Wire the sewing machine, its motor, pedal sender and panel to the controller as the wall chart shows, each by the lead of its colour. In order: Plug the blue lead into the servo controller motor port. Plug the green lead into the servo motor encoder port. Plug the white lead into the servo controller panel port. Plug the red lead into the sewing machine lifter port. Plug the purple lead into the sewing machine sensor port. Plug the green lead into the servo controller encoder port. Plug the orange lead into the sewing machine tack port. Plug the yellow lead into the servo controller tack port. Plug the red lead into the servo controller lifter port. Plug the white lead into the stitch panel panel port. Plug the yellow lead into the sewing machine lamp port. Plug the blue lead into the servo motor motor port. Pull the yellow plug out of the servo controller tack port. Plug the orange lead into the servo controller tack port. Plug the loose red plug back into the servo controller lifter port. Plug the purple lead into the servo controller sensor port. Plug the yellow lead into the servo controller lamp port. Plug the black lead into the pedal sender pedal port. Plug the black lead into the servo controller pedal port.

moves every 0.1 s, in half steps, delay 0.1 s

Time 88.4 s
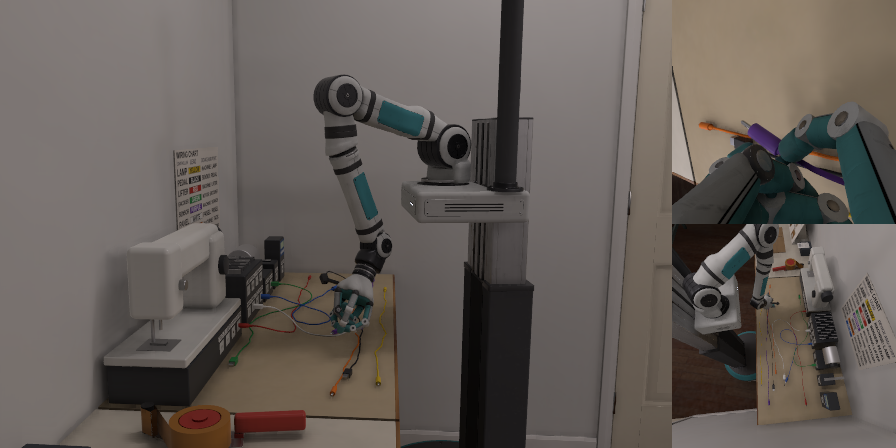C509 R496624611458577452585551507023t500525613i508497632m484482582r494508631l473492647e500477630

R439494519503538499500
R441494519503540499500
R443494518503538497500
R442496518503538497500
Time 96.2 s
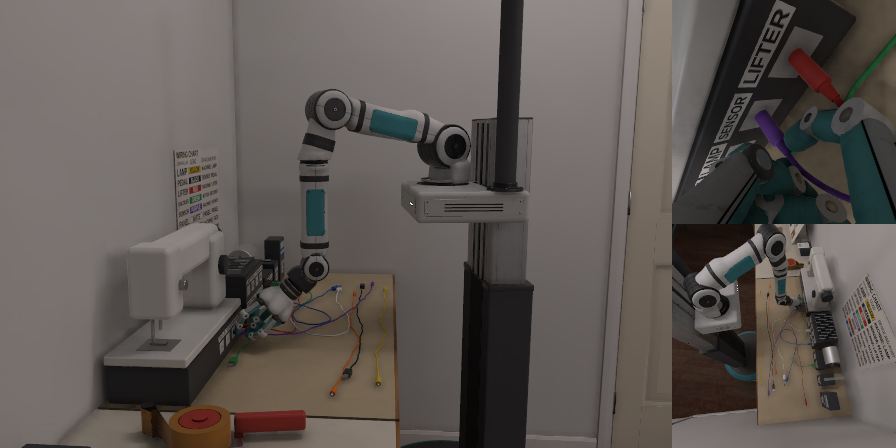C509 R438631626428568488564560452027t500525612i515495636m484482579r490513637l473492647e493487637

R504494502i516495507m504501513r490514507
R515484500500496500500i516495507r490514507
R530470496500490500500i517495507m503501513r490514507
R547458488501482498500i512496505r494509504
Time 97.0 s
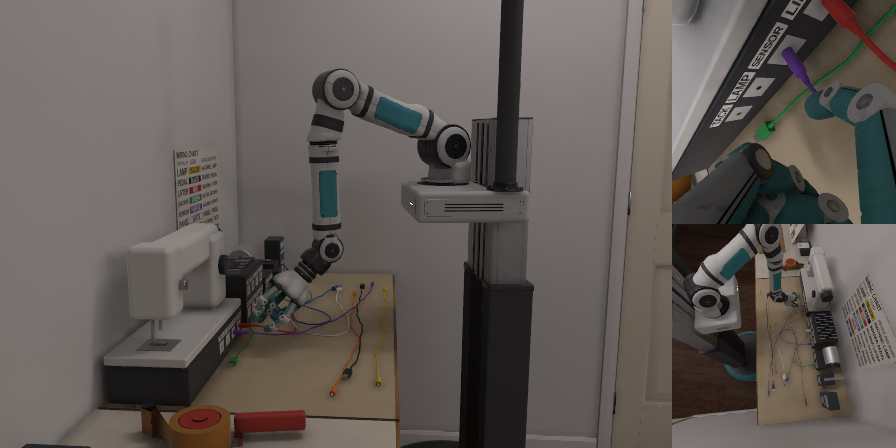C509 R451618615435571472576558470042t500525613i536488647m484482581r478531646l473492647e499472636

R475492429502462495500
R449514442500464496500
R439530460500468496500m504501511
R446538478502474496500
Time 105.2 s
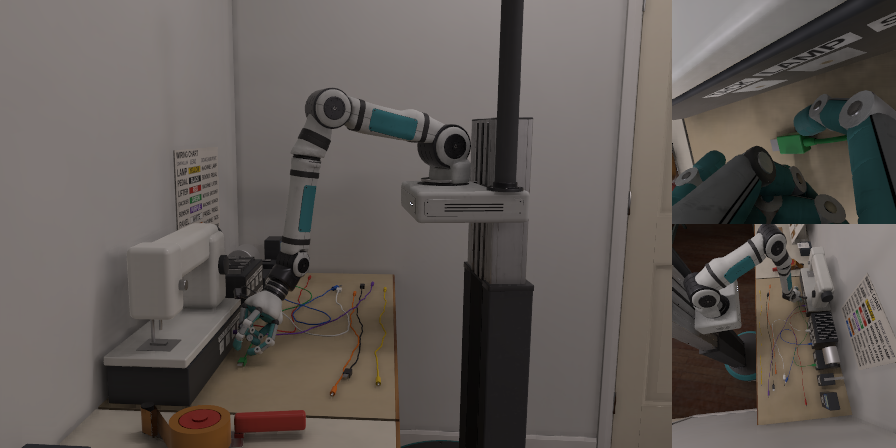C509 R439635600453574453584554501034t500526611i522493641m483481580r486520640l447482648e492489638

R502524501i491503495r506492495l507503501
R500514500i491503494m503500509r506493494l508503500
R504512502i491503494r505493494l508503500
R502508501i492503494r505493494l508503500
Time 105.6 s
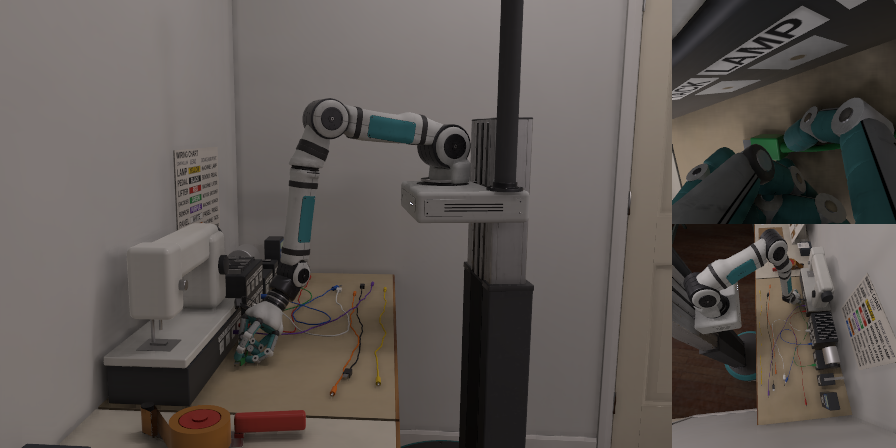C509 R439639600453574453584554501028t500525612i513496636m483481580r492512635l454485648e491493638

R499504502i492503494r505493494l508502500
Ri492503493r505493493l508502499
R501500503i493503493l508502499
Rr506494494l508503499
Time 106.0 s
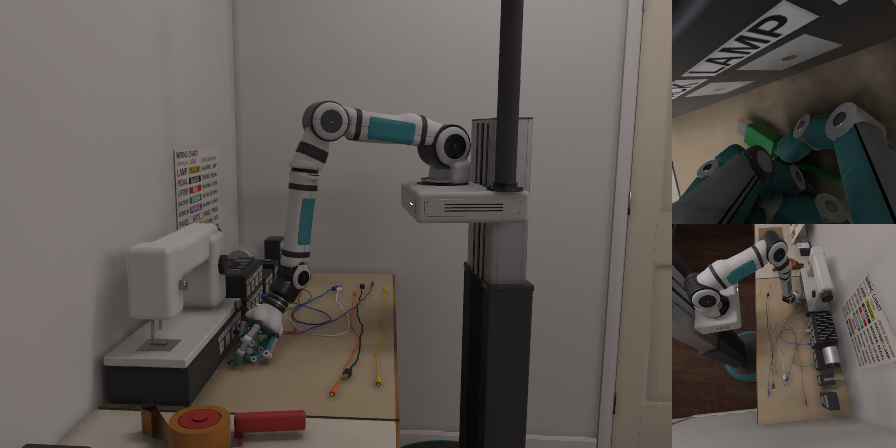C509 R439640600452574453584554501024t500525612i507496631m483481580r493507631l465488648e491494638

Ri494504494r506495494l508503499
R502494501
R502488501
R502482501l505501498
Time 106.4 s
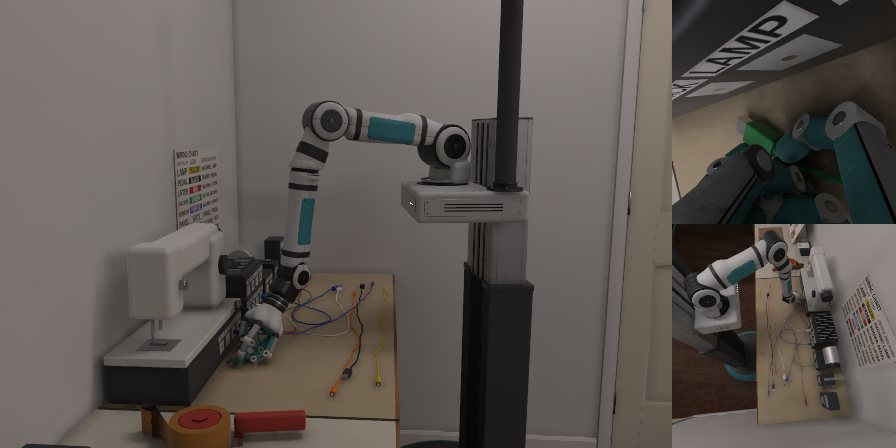C509 R439639600452574453584554501024t500525612i507496631m483480580r493507631l471491647e491494638

R502478501
R502474501
R502472501
R501480503
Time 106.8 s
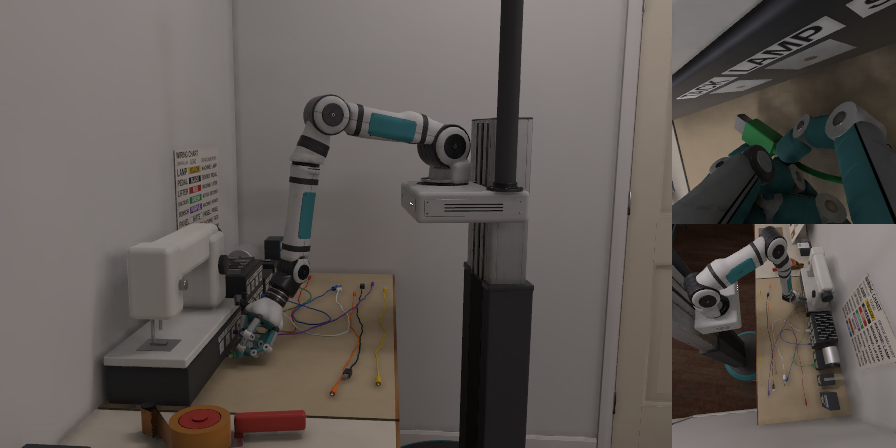C509 R439635600452574453584554501024t500525612i507496631m483481580r493507631l474492646e492490638

hold
hold
hold
R502480505500502500500m504502512l498499501
R504464515500504500500l497498502
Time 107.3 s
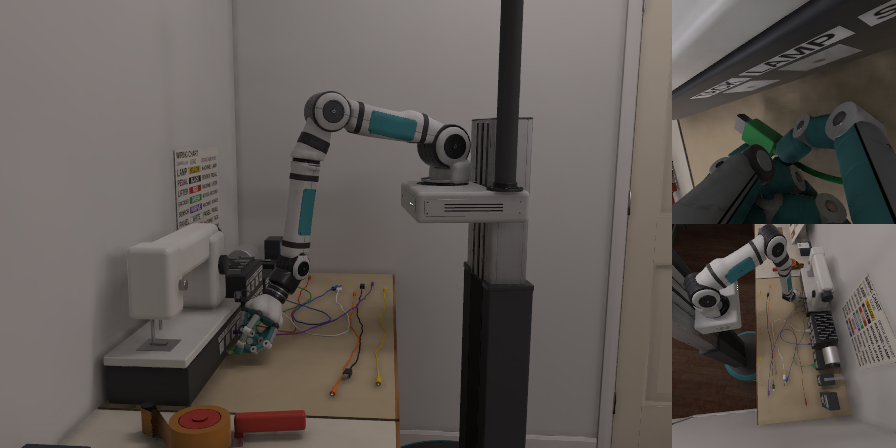C509 R439634600452574453584554501024t500525612i507496631m483480580r493507631l474492646e492488638

R510454537501508498500
R518456563503512497500
R520460583503518497500m504502513l501500500
R522466593503520497500m504502512
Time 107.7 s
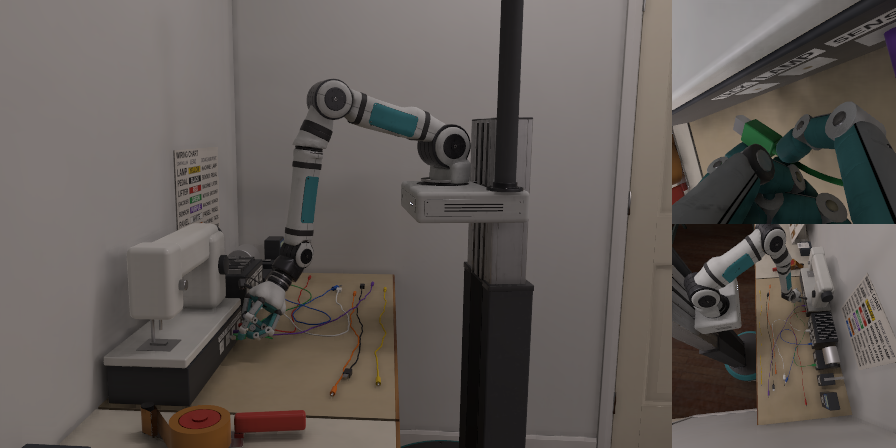C509 R442625609450576458585553496024t500525612i507496631m484481581r493507631l471490648e494477644

R524472598503522497500
R526476599503524497500
R526480599504524495500
R523482600504526495500
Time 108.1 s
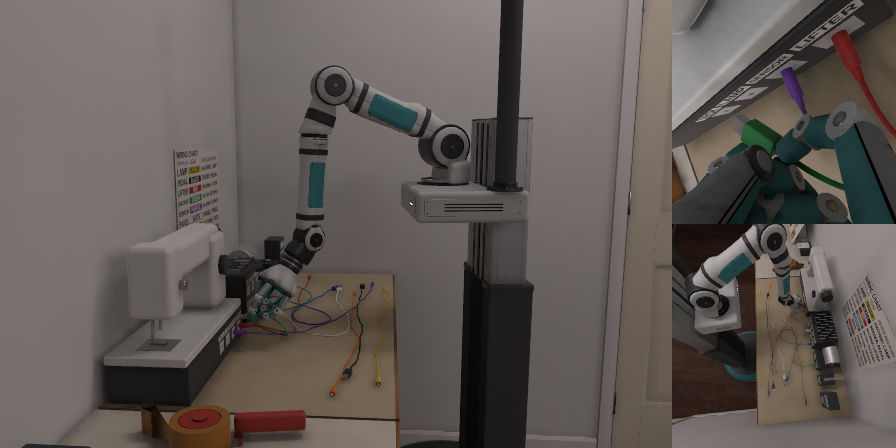C509 R446620628446577467584552484024t500525613i507496631m484481581r493507631l472491648e495471652

R521482604504526495500
R521484604502526495500
R519484603502526495500
R521486604504526495500
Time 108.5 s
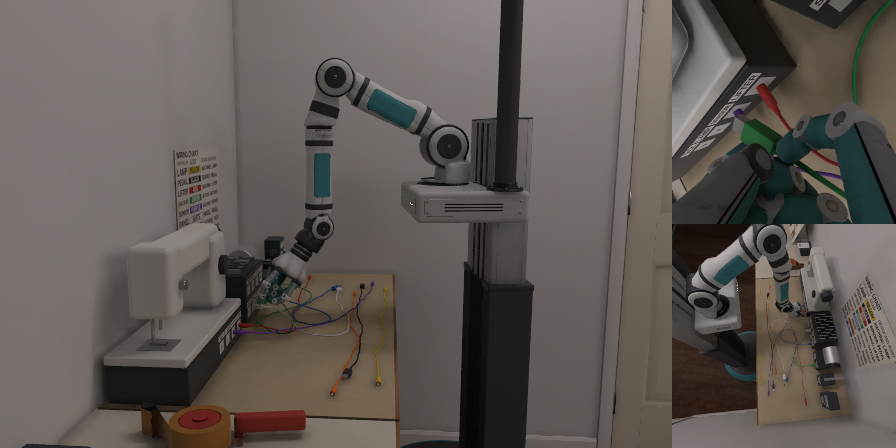C509 R451616652444580480581549468023t500525613i507496631m484481581r493507631l472491648e497464667

R519484605504526495500
R519484605502526495500
R519484605502526495500
R519488603502524495500
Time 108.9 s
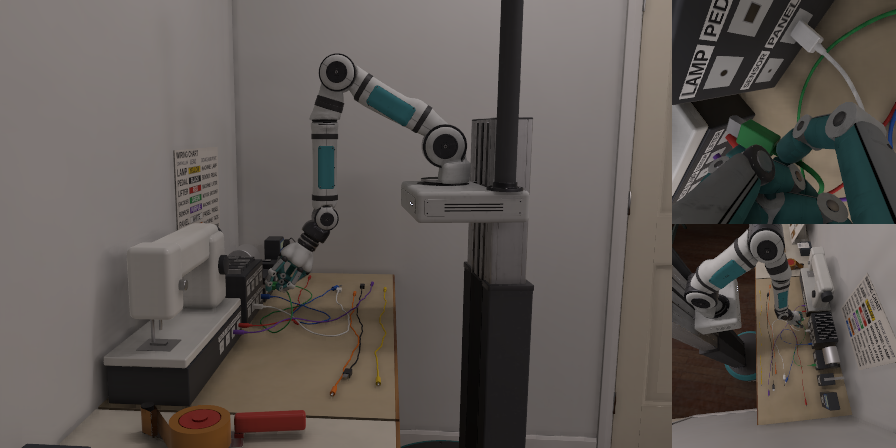C509 R455613675444583492576546454023t500525613i507497631m484481581r493507630l472491648e501460680

R517488604502524496500
R514490605502522495500
R506492599502520495500
R498498587502518496500
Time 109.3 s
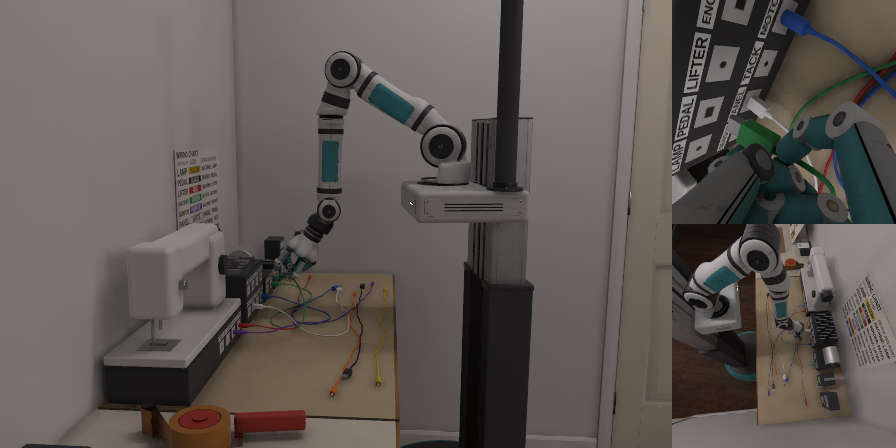C509 R458611697447585502569544442023t500525613i507497631m484481580r493507630l472491648e506457692

R488508567501514498500
R479514547501510498500
R477516527501506498500
R482514511
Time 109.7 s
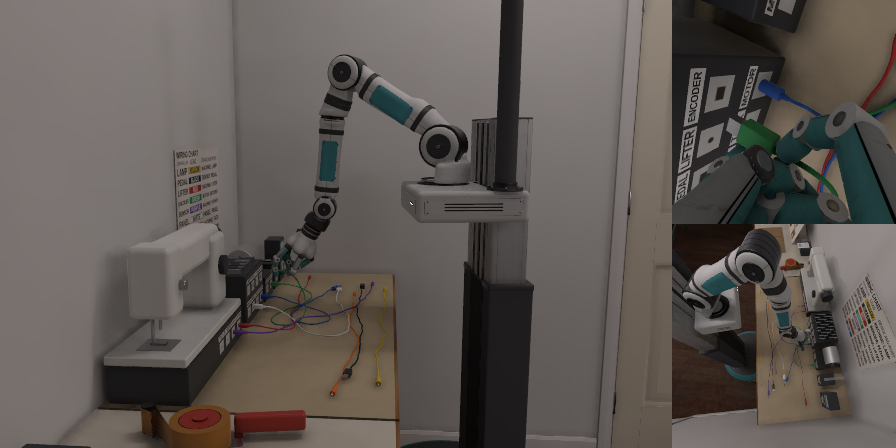C509 R455613710449586506564543437023t500525613i507497631m484481581r493507630l472491648e506460697

R490506502
hold
hold
hold
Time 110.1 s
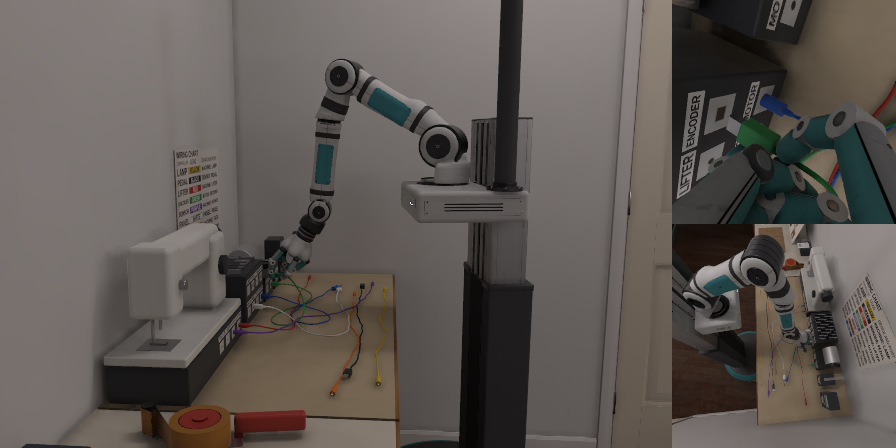C509 R453615711449586507564543436023t500525613i507497631m484481581r493507630l472491648e505462698

hold
hold
R501500498
hold
hold
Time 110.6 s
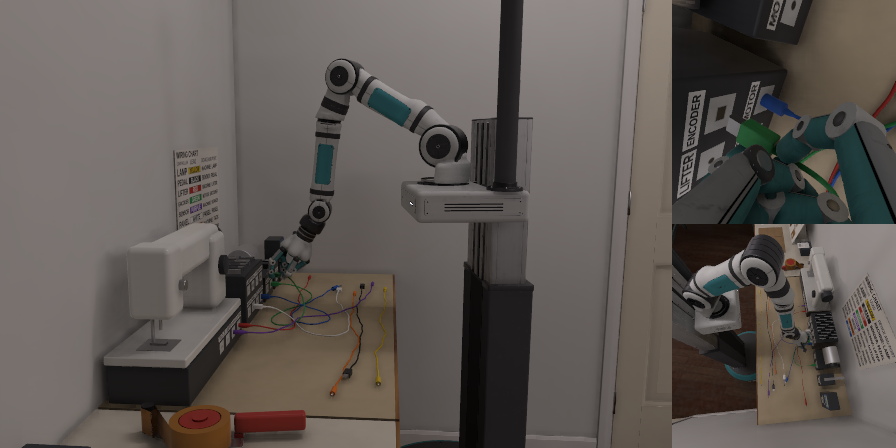C509 R453615711449586507564543436023t500525613i507497631m484481581r493507630l472491648e505462698

hold
R500498500498498495500
R498498499499496488500
R498500499498494486500
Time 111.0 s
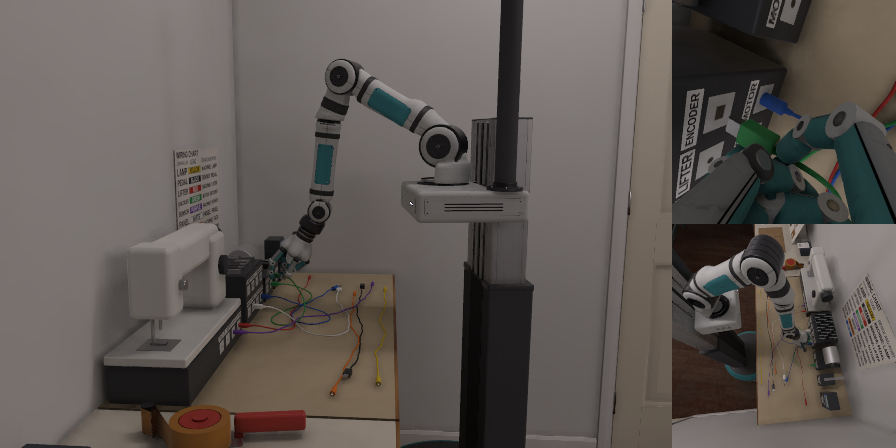C509 R452615711451587506565541436023t500525613i507497631m484481581r493507630l472491648e505461697

R498500499497496488500
R500500500499498493500
hold
hold
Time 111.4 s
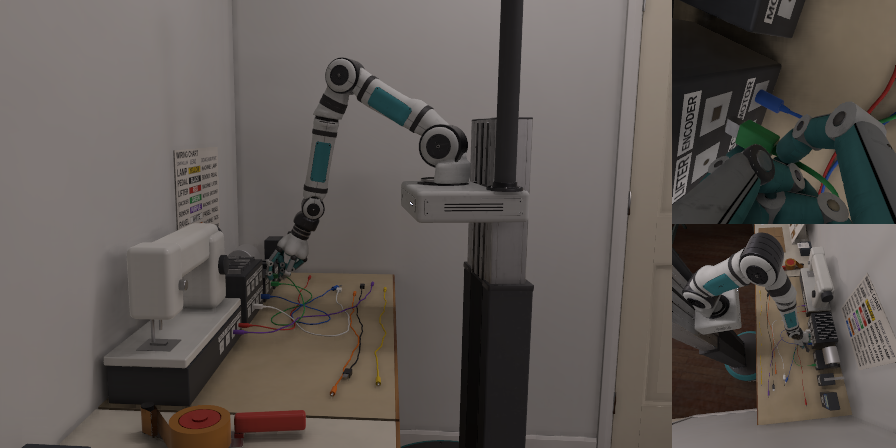C509 R452616710458590504570535438023t500525613i507496631m484481581r493507630l472491648e505461697

hold
R493500501498500499500
R488502501
R487502501498500499500
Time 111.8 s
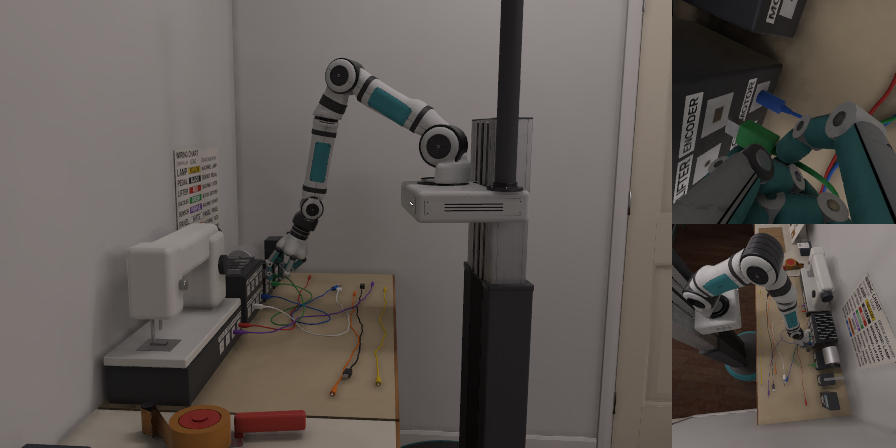C509 R451616711458591503570535437023t500525613i507496631m484481581r493507630l472491648e505461697

R489500500
R491498500
R493498501
R493496501
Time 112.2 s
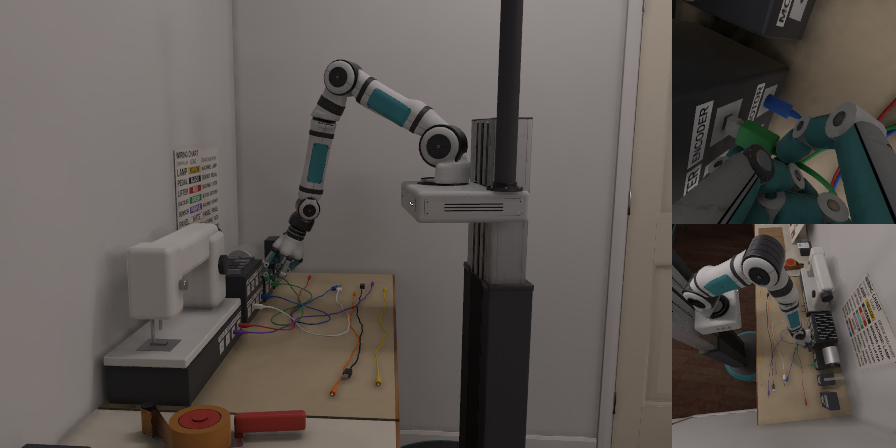C509 R448616711458591503570534437023t500524613i507496631m484481581r493507630l472491648e504463697

R493494501
R493492501
R491494500
R493496501500500500500
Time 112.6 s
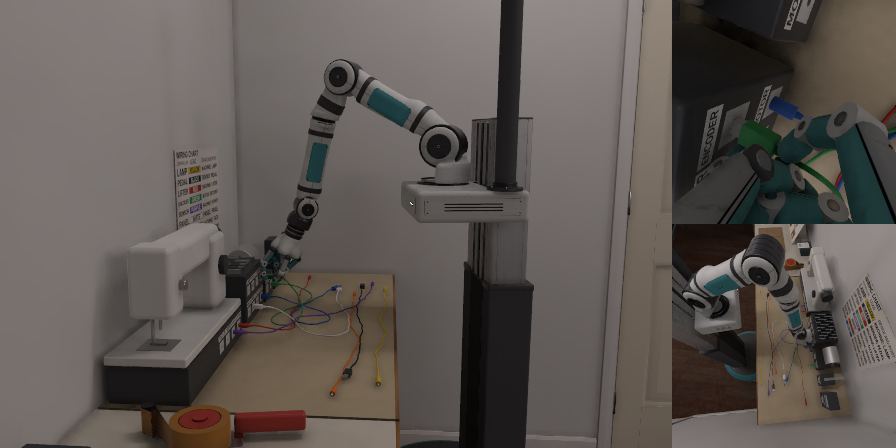C509 R447616711458591503570534437023t500525613i508498631m484481581r494508631l472491648e504462696

hold
hold
R496498500499498513500
R493498501500494524500
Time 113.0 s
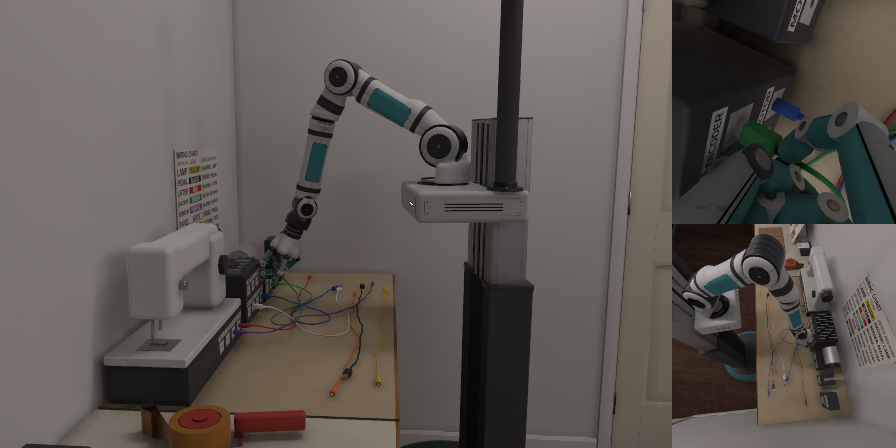C509 R446615711456590502569536437023t500524613i508498631m484481581r495508631l472491648e504463697

R490498502500492529500
R488498503499492530500
R488498503499492530500l501501499
R488496503501492531500
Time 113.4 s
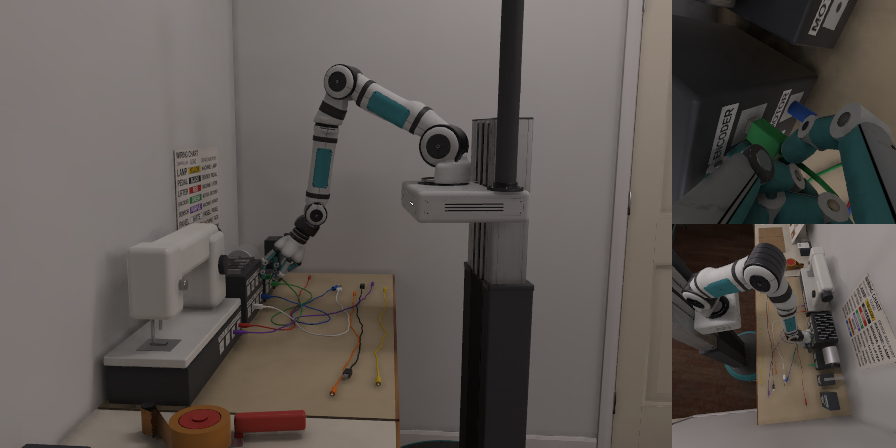C509 R445615711439579499564549441024t500525613i509499631m484481581r495510631l472491647e503467701

R488496503501492531500
R485496504499492530500
R483496503500494524500i492500495
R486496502501496518500
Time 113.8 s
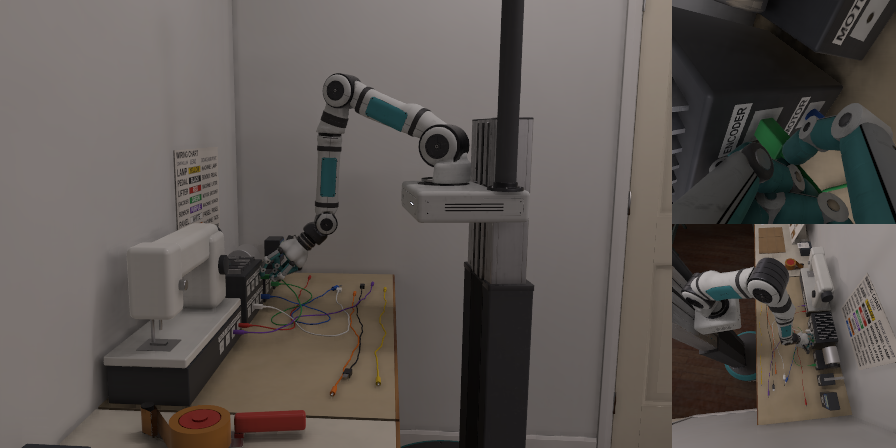C509 R443615711426568496557559444024t500524614i509500631m484481581r494510631l473492647e503471706

R486492502
hold
R486496502
R487500501
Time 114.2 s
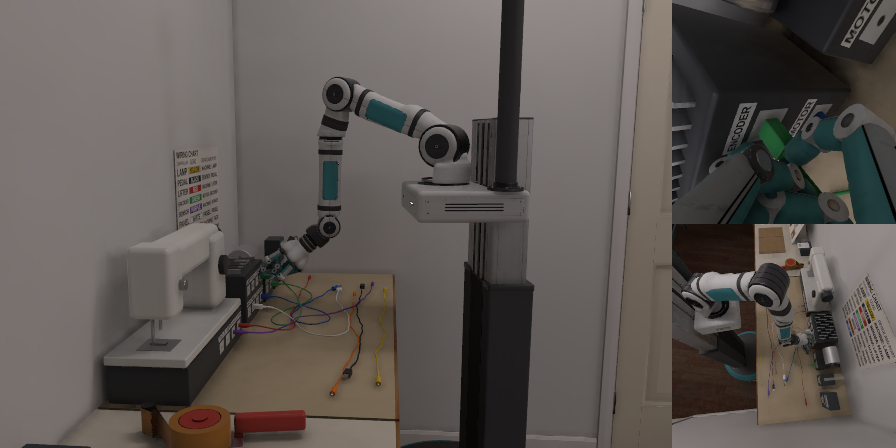C509 R443615711423564495555562445024t500524613i510501630m484482581r495511631l473492647e502474707

R487498501
R488496503
R495498502
R502500501
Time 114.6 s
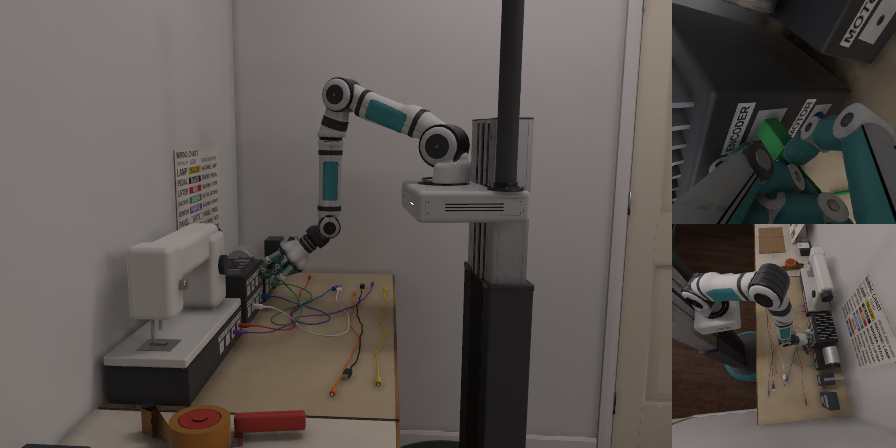C509 R443615711423564496555563445024t500524614i510500630m484481581r494510631l473492647e502474708

R506500501
R508500501
R506498501
hold
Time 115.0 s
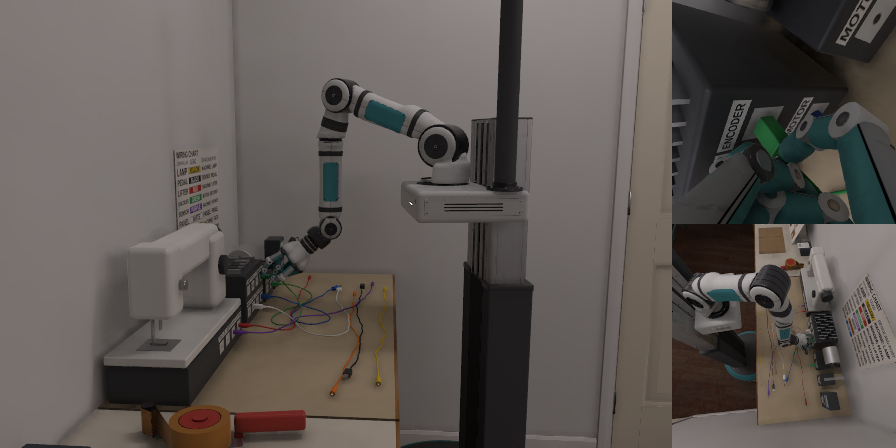C509 R444615711423563496555563445023t500524613i508498631m484482582r493507631l473492647e502474708

hold
R506498501m501500503
Ri496502497r504497496
R509498500m501500503
R512498499m501500503
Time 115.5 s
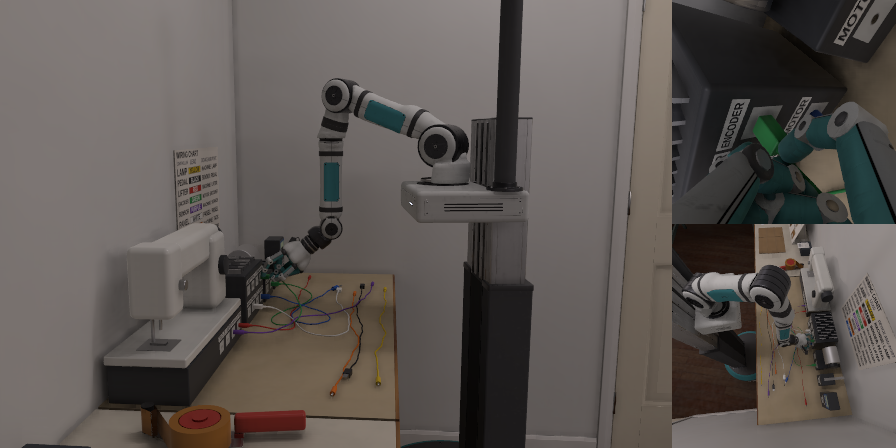C509 R444615711423563496555563445023t500525613i508497631m484481580r492507631l473492647e502474708

Rm501500503
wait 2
Ri501500500r499501500
hold
Ri502499502r500503502
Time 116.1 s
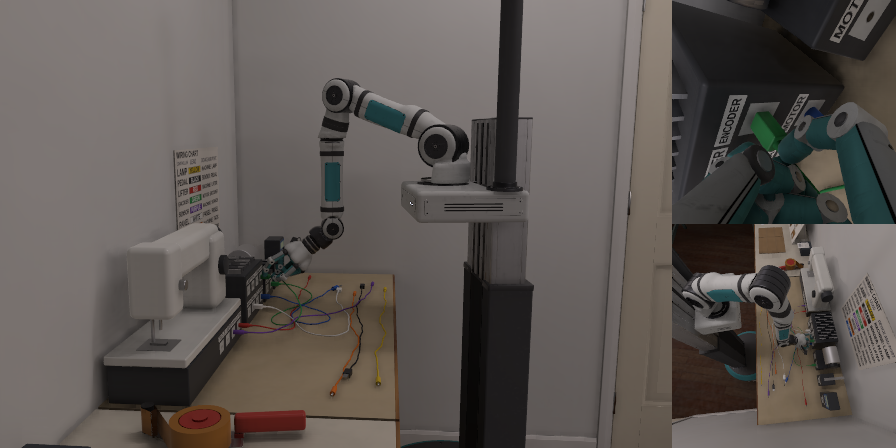C509 R445615711423563496555563445024t500525612i508498631m484482579r492507631l473492647e503474709

Ri502499502r500503502
Ri502499502m501500503r500503502
Ri502499502r499503502
Ri502499502m501500503
Ri502499502r499502502
Ri503499502r499502502
Rr499502502
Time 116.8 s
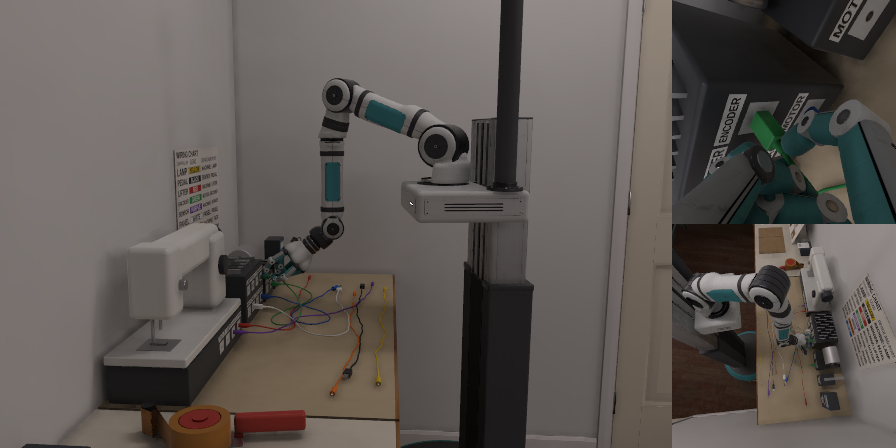C509 R446615711423563496555563445027t500525612i512496635m484482579r491512635l473492647e503474709

Ri503500502r499502502
Ri503500502r499502502
R504496500
R514486493500498500500i502499501m501500502r499502501
R526474481500496500500i502499501r499502501
R537474457500490500500i502499501r499502501
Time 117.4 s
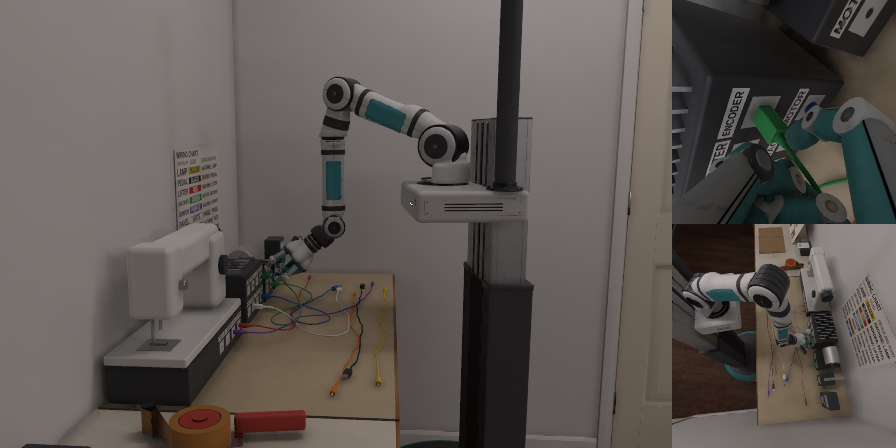C509 R448613709423563495555563446029t500525612i516495637m485482577r489515637l473492647e504472708

R541480433500484500500i502499501m500500502r499502501
R540490411501478498500i502499501m500500502r499502501
R539494399501476498500i502499501r498502501
R538498392499474497500i502499501
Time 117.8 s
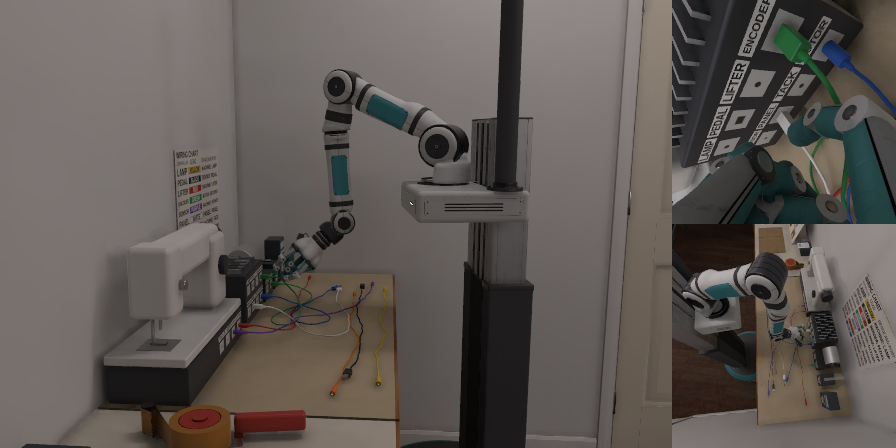C509 R456610691425564484563563454030t500526611i518494638m485483578r488517638l473492647e503468702

R537500394499472497500i502499501r498502501
R536500396499470497500i502499501
R537500398502470496500i502500501r499502501
R537502398502470496500i502500501r499502501
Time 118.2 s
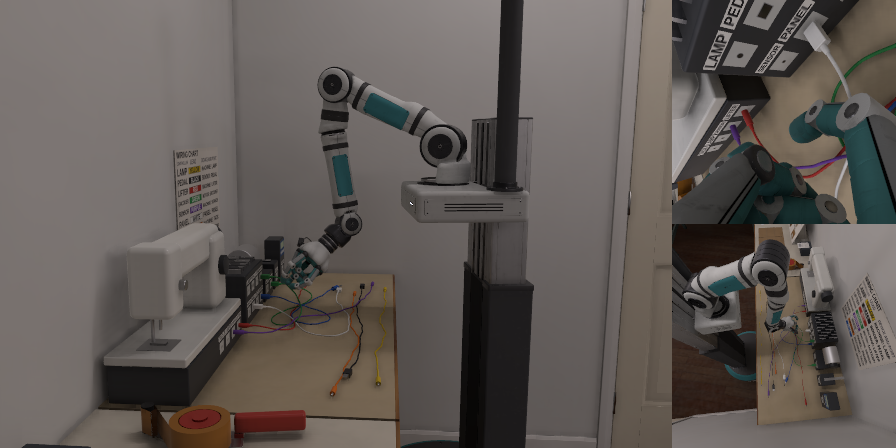C509 R464611668432566470573561469032t500526611i520493639m484482577r487518639l473492647e498468690

R538506396501468498500i502500501r499502501
R537506394499468497500i502499501m500500502r499502501
R534506395502468496500i502499501m500500502r498502501
R533508397502468496500i502499501
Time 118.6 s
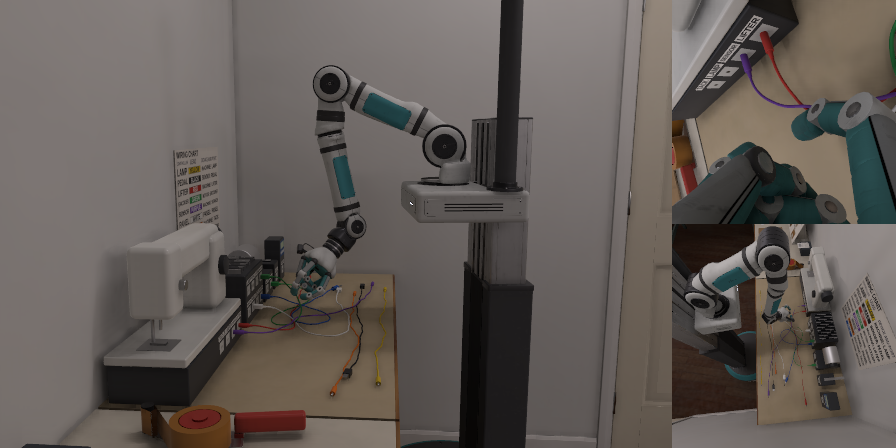C509 R471612648440568457579560485033t500526610i522493640m484483577r486520640l473492647e495468679

R533512398501466498500i502499501r498502501
R531510398501466498500i502499501
R530508395501468498500i502499501r499502501
R530506393502468496500i502499501r499502501
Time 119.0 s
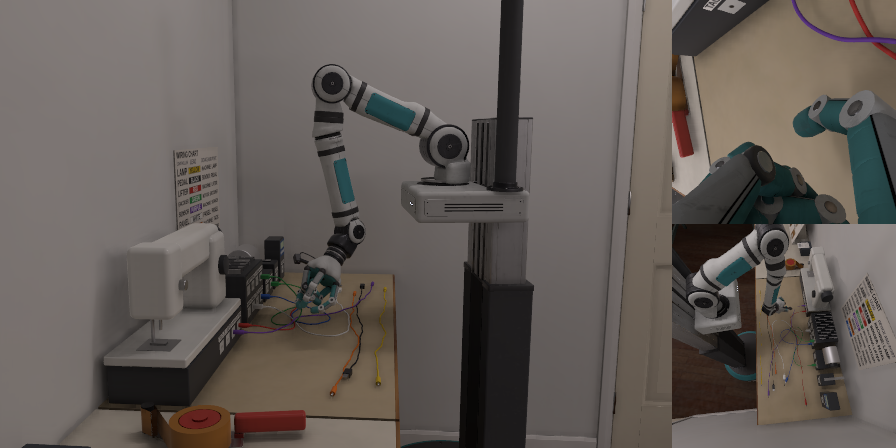C509 R478615622455570444581558508035t500526611i524492641m484483577r484522641l473492647e495470655

R530508393503468497500i502499501r499502501
R530508395503468499500i502500501r499502501
R530510395501468498500i502500501r498502501
R531512396501470498500i502500501
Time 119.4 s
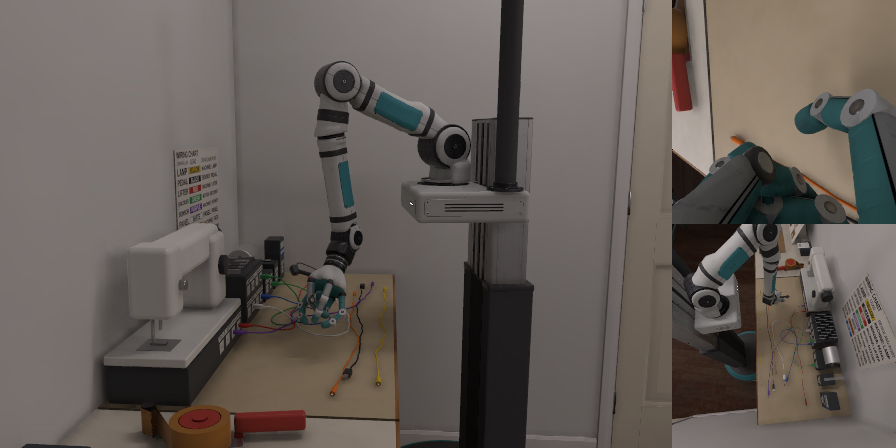C509 R484617602468572438578557525037t500526610i526491642m484483577r483524642l473492647e499470641

R533514397503470499500i502499501r498502501
R533514398503472499500i502499501
R530512399503474499500i502499501r499502501
R528514403503476499500i502499501r499502501
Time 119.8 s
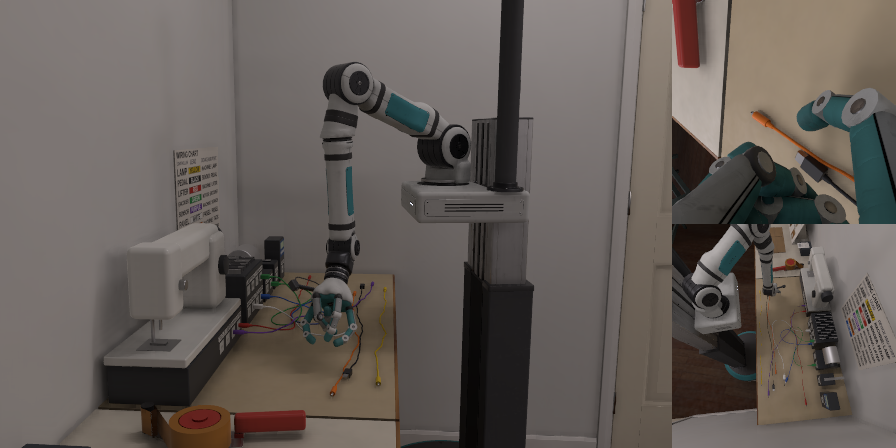C509 R490620579482573434572555542039t500526610i528491643m484483577r481526643l473492647e505472625

R527518411501478498500i502499501r499502501
R523526429500484500500i502499501
R517530448500488500500i502499501m500500502r499501501
R510530472i502500501
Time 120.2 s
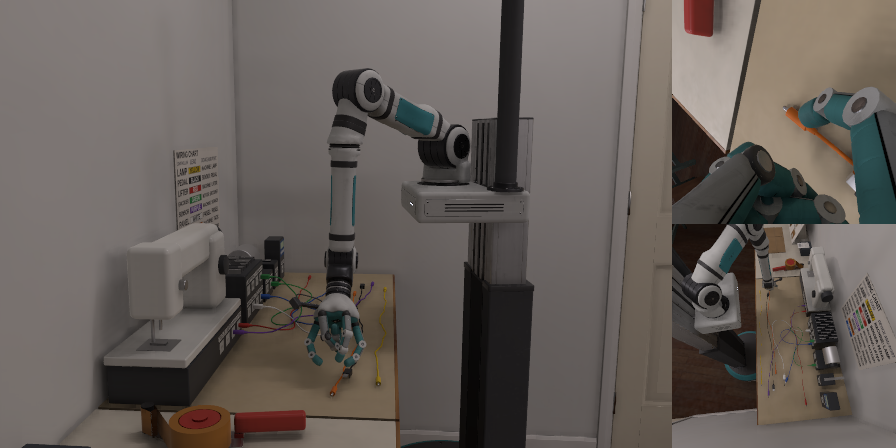C509 R496626561492574434565554553040t500526611i530490644m484483576r480528644l473492647e511477614

R505526489i503500501m500500502r499501501
R503514499
Ri502499501r499501501
Ri502499501
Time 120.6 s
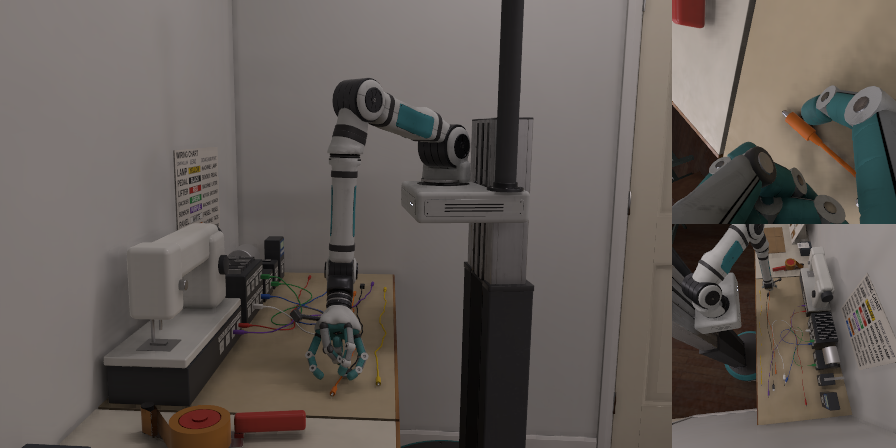C509 R496630558494574433564554554041t500526610i533489646m484483576r479529645l473492647e511483610

R501498503i502499501r499501501
hold
Ri502499500r499501500
Rr499501500
R501498503
Ri502500500
hold
Ri501500500
hold
Ri499500500r501499500
hold
Ri497501499r502498499
hold
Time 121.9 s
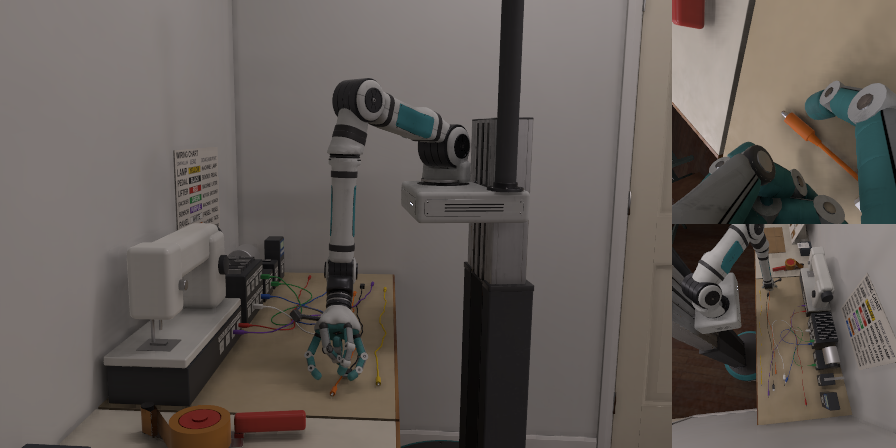C509 R496630558493574433564554554042t500526610i535489646m484483576r479529645l473492647e511483610

Rm500500502r502498499
Ri498501499m500500502r501498499
Ri498501499r501498499
Ri498501499r501498499
Ri498500499r501498499
Ri498500499r502498499
Ri498500499
Ri498501499r502498499
Ri498501499
R501510503500498500500i490503496m502500509r506492496
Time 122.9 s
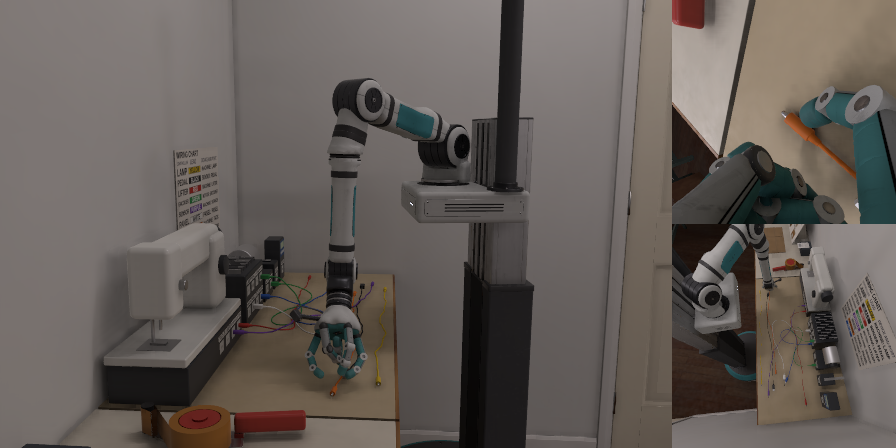C509 R496630558493574433564554554038t500527610i530490643m484483576r482525643l473492647e511483610

R501534503i490503496m502500509r506492496
R503542503i490503495m502500509r506492495
R502530501i491503495m502500509r505492495
R502516501i491503494r505492494
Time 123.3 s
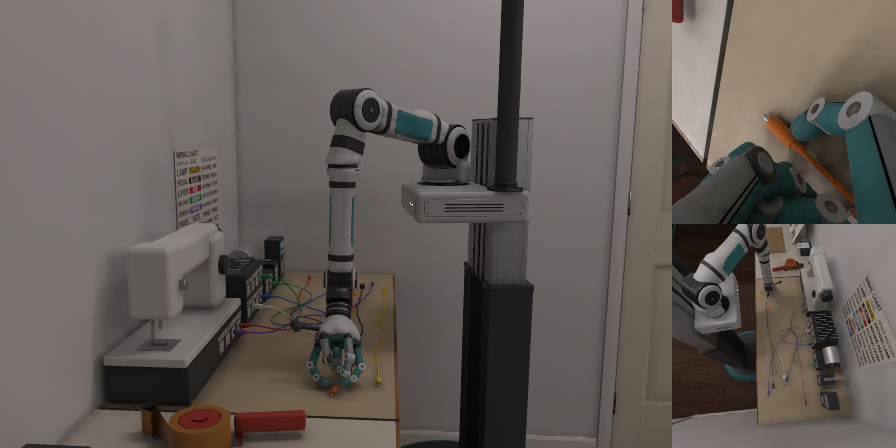C509 R496637558494574433564554555030t500526611i519494638m484482578r489516638l473492647e509490609

R503510503i491503494m503500509r505493494
R503508503i492503494r505493494
R501506503i492503494r505493494
R502504501i492503493r505494493
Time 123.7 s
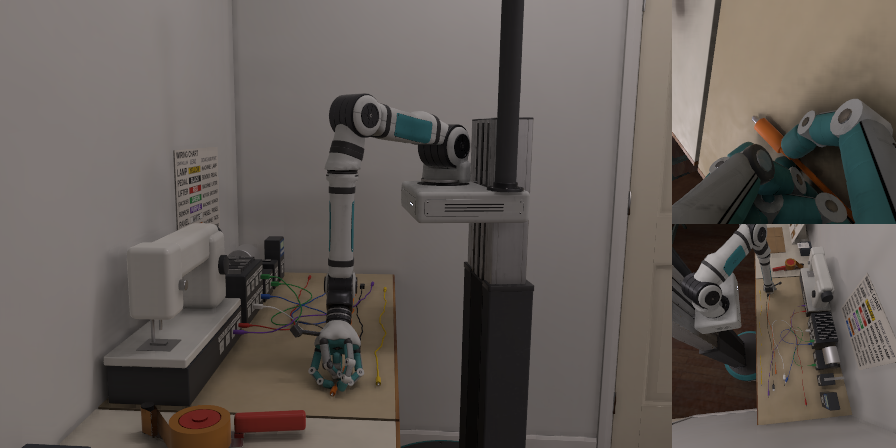C509 R496640559494574433564554555024t500525612i509497632m484481578r494508631l473492647e509492609

Ri492503493r505494493
R502496501m502500509
R502492501
R502486501m502500509
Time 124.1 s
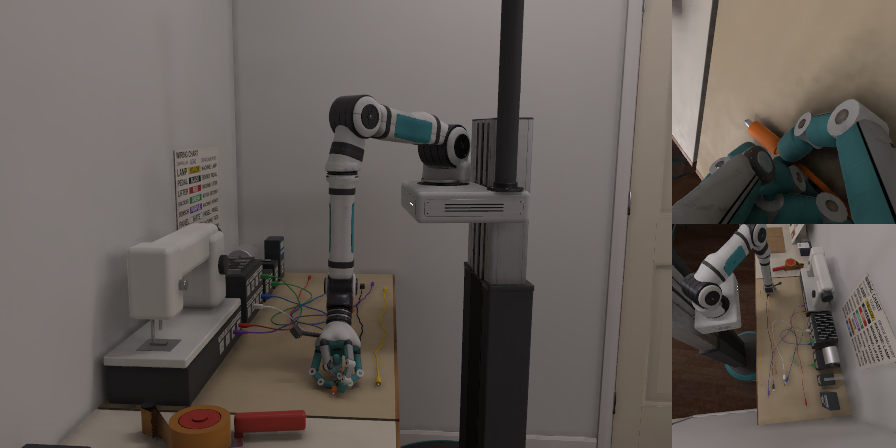C509 R496640558494574433564554555023t500526611i508496631m484481579r494507630l473492647e509492609

R501480503i494504494
R503476503
R503472503
R502476501500498500500
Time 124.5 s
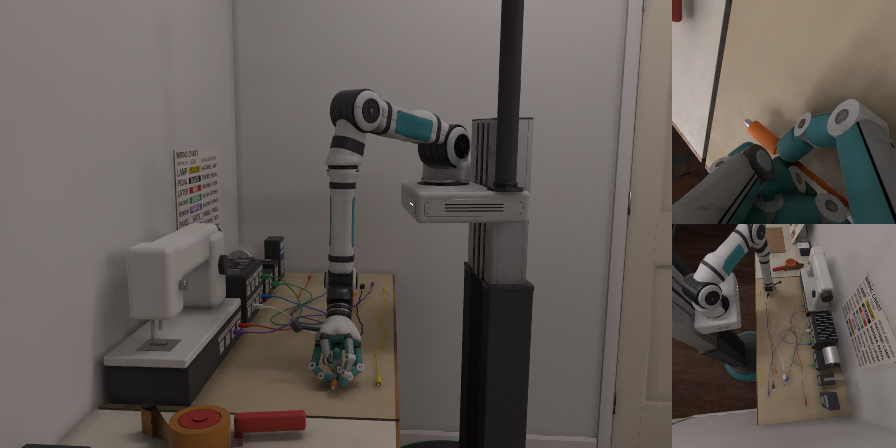C509 R497635559494574433564554555023t500525612i508496630m484481578r494506630l473492647e510487610

R502486501
hold
hold
hold
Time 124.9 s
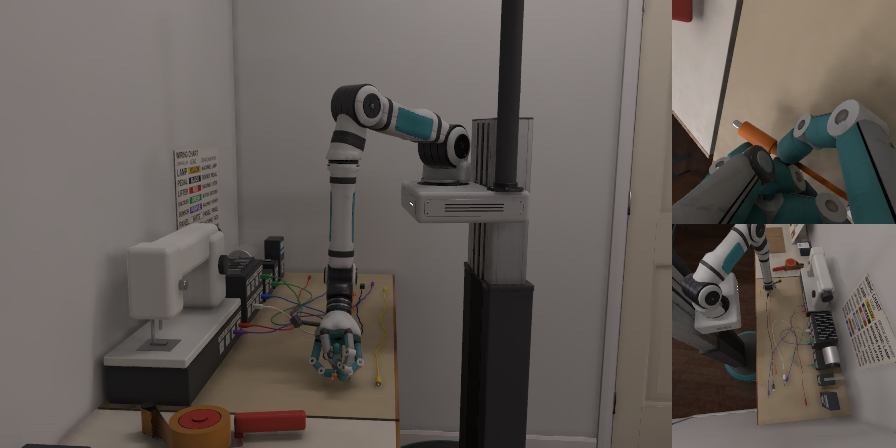C509 R497634559495574433564554555023t500525612i508496630m484481579r494506629l473492647e510486610

R493482501499504502500m504502514
R481466503501510503500
R464462506503516503500
R452470509503522503500
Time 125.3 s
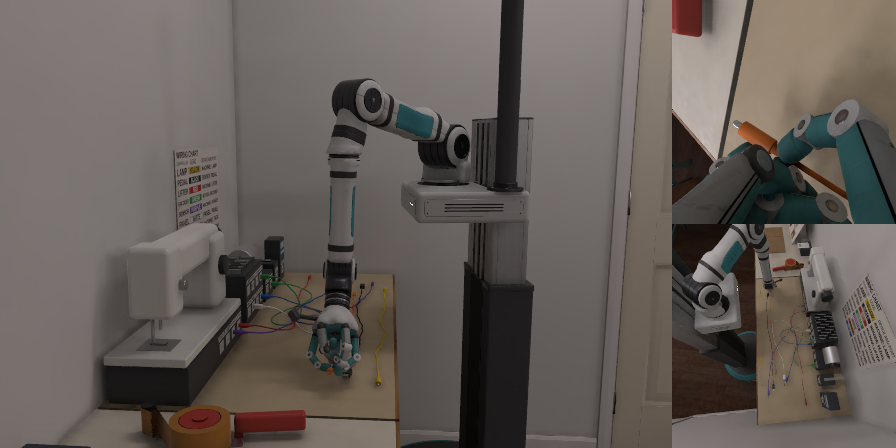C509 R492629559489575435566554551023t500525613i508496630m484481580r494506629l473492647e511481611

R442474511502528505500
R439478514504532506500
R439482519505534504500
R444486523505532504500
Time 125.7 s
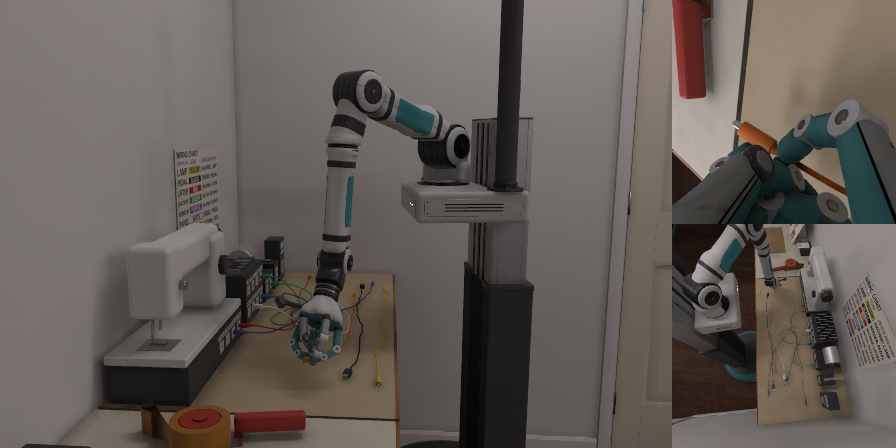C509 R479625562473576441575555537023t500525612i508496630m484481580r494506629l473492647e511477613

R445488526505532504500
R447488529504534502500
R450488532504534500500
R454488534504534500500
